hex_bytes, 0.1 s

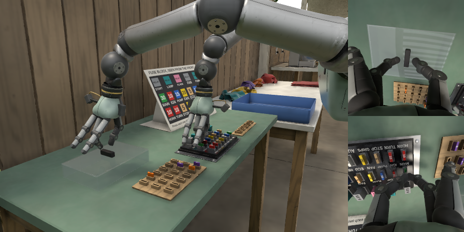R 92 315 882, -6 99 -10, -52 -12 -85, 0, tips 0 -3 143, 23 87 141, 0 7 147, -23 78 145. L -209 284 758, -19 98 2, 52 8 85, 26, tips 0 23 144, 23 -99 133, 0 -21 146, -23 -101 131. Base. Camera 373, 0 26 97, 100 1 0

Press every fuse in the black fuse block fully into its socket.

80479E80C800800800FFF8008008008008008008008008008008008007FF8047FB800800800CAF800800800800800800800800800800800800800800800
